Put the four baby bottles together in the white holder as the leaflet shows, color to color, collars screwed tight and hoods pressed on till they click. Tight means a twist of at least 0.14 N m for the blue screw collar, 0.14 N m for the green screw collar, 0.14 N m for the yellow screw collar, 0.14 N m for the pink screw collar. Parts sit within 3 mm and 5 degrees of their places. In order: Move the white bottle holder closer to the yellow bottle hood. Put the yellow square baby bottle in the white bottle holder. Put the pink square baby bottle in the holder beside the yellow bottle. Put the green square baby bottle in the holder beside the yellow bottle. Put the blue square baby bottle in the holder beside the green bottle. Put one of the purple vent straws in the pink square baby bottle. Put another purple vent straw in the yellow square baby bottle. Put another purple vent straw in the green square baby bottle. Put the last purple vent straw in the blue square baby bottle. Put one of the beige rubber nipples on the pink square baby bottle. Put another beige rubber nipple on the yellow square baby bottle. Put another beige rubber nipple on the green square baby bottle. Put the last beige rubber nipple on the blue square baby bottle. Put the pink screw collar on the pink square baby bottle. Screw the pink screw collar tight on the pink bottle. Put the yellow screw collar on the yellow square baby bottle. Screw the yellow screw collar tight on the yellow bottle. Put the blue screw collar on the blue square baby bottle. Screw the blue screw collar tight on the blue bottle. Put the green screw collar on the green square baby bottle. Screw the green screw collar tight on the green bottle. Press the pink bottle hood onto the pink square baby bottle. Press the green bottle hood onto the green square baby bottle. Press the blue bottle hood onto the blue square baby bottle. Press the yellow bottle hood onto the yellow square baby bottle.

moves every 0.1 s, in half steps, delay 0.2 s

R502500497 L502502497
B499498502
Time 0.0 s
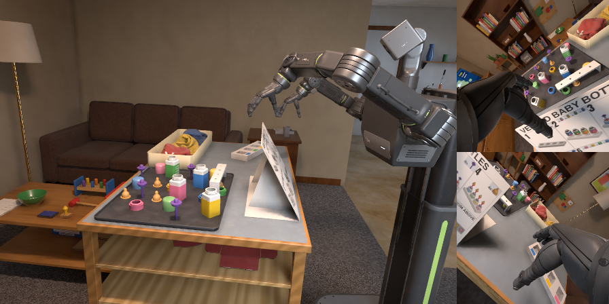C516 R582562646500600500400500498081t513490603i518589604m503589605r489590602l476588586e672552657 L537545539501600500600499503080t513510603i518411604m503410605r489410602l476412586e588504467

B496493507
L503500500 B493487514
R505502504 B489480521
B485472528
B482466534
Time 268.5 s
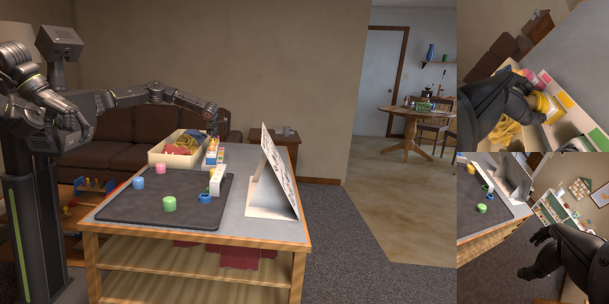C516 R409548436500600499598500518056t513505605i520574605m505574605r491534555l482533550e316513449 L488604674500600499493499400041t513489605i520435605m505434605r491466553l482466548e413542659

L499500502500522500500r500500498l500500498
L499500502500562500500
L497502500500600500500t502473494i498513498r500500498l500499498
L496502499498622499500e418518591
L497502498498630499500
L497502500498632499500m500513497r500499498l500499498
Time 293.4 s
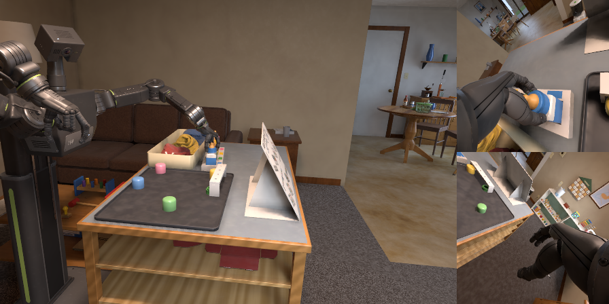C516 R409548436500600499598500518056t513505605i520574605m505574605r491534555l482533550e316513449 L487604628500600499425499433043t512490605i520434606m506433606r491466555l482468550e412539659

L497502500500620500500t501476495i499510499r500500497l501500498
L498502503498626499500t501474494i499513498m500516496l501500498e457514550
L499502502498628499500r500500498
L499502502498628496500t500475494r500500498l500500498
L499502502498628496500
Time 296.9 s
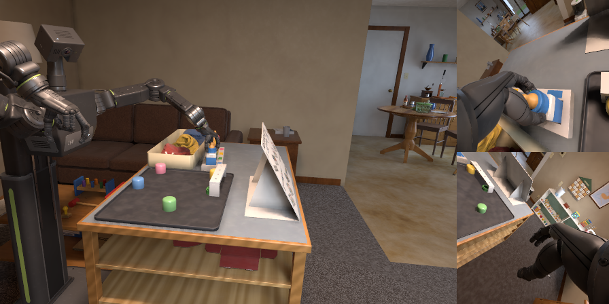C516 R409548436500600499598500518056t513505605i520574605m505574605r491534555l482533550e316513449 L487604628500600499426499433041t512488605i520435605m505434605r492466552l482467547e413539658

L497502500500586500500r500500498e460504552
L499500502500612500500t501480496i499510498m500511497r500500498l500499498
L499502502498624499500t500478495i499512498m500512497r500499498
L497502500498628499500t500475495i499513498m500513497
L496502502497628498500t501473494i499514498m500514496l500499499
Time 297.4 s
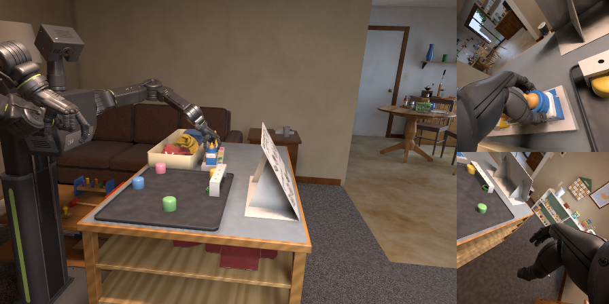C516 R409548436500600499598500518056t513505605i520574605m505574605r491534555l482533550e316513449 L487604627498600500402498483041t513489605i520435605m505434605r492466549l482466544e406540667

L499502502497628498500r499499499
L500502503497626498500t502474494
L499500502497628498500
L500500500497628498500e545542459
L498502499496630499500
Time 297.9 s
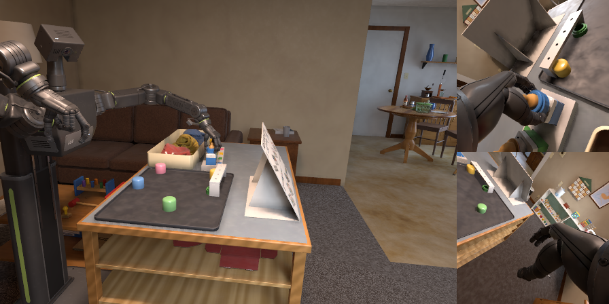C516 R409548436500600499598500518056t513505605i520574605m505574605r491534555l482533550e316513449 L487605627498600502420497560041t512488605i521435605m505434605r491465547l482465543e403546671

L497500498496616499500t501482497i499509499m500509498
L497502498496580499500t500496500i500502500m500502500
L496500499497530500500t500501500i500499500m500499500
L497502500500466500500t500501500i500499500m500499500e482486524
L496502502502418501500t499501500i500498500m500498500
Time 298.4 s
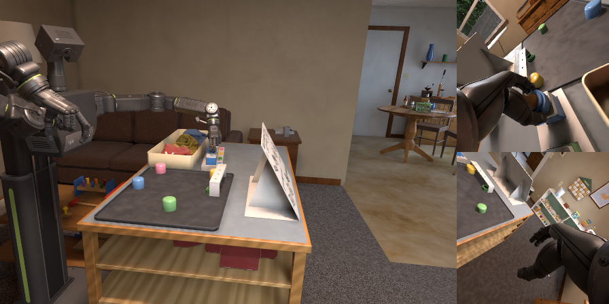C516 R410548436500600499598500518056t513505605i520574605m505574605r491534555l482533550e316513449 L487604627500600501485499599043t513490605i521435606m505434606r491465547l482465543e413554661

L496502502500388500500t500501500i500497500m500497500
L497500500498376499500t500505500i500493500m500494500r500500501l500500501e446452554
L498500499497374498500i499493500m500494500r500501504l501503503
L497500498497374498500r500501503l500501503
L497500498497376498500t500501500r500501505l500501505e492462501
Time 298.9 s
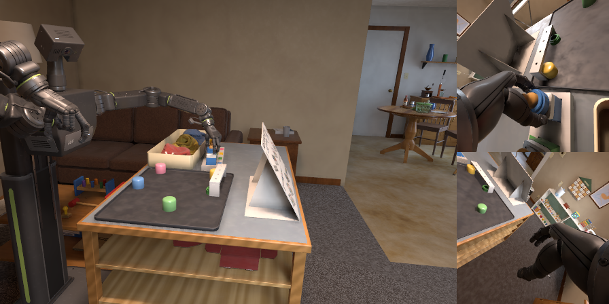C516 R409548436500600499598500518056t513505605i520574605m505574605r491534555l482533550e316513449 L487605628498600502424497565055t513495605i521427606m505427606r491465549l482466544e404547670

L498498499498374496500
L502498501499374494500r500500504l501501503
L503498502502372494500r500500502l501501502
L502498501502372497500e552478436
L500500500502384497500t500497500i500503500m500504500
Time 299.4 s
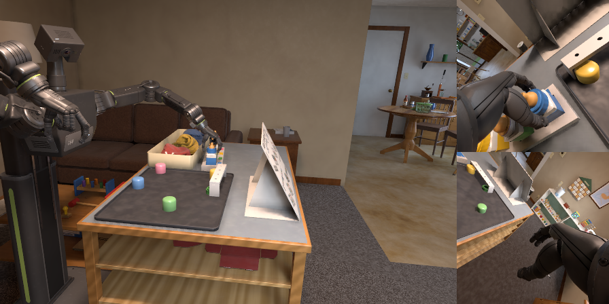C516 R409548436500600499598500518056t513505605i520574605m505574605r491534555l482533550e316513449 L487605628498600499401498490058t513496605i520426606m505426605r491466555l482467549e404541669

L500498500504420498500t500492500i500508500m500510500e542482442
L497500500t500489500i500511500m500512500
L498500503503484500500t500490500i500510500m500505500
L498502503500506500500t500502500i500505500m500500499
L499502502500546500500t501494499i499503499m500505498
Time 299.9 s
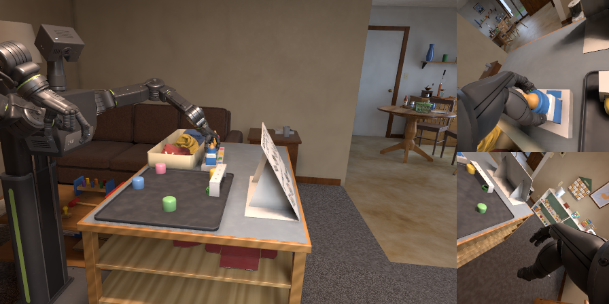C516 R409548436500600499598500518056t513505605i520574605m505574605r491534555l482533550e316513449 L487604628500600499425499434044t512490605i520434606m506433606r491466555l482468550e412538659

L497504500500586500500t501483497i499507498m499510497r500500498l500500498
L497502500500612500500t502473494i499511498m499513497
L497502500500624500500r500500497l501500498
L497502500498628499500t501474494i499514497m500515496l501499498
L499502502498628499500r500500498
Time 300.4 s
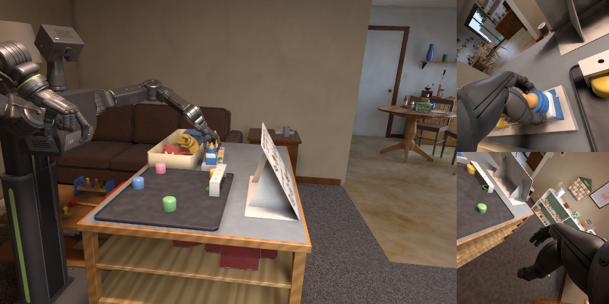C516 R409548436500600499598500518056t513505605i520574605m505574605r491534555l482533550e316513449 L487605627498600500402498483041t514488604i520435605m505434605r491466553l482468548e406541667

L499500502497628498500r500500498l500500498
L499500502497628498500
L499502502497628498500t501474494i498513498r500500498l500500498
L499502502497628498500
L497502500496630499500r500499498l500499498e561538434
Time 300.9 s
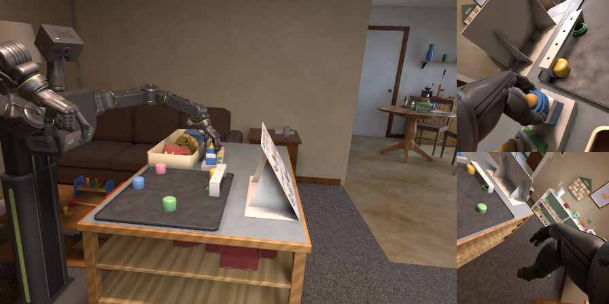C516 R409548436500600499598500518056t513505605i520574605m505574605r491534555l482533550e316513449 L487605627497600502420497560041t513489604i520436605m505435605r492466551l482467546e403546671

L497502498494618498500t500483497i499509499m500510498r500500499l500500499
L497502498496580499500t500496500i500502500m500502500r500500501l500500501
L498502499496530499500t500501500i500499500m500499500
Re503500500 L497502500500466500500t500501500i500498500e482484524
L499502502500418500500t499501500i500498500m500498500
